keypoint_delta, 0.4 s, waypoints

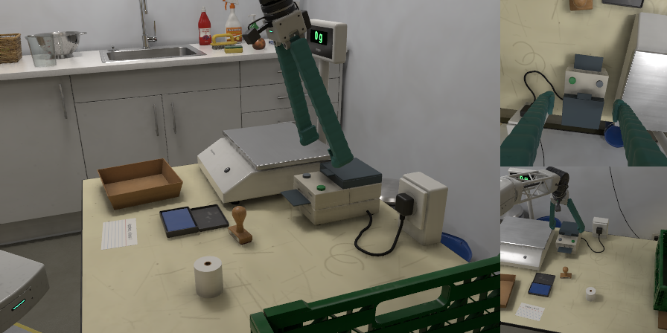R 158 350 994, 32 94 11, -32 0 95, 135. Camera 521, -1 37 93, 100 3 0

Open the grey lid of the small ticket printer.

R517556506
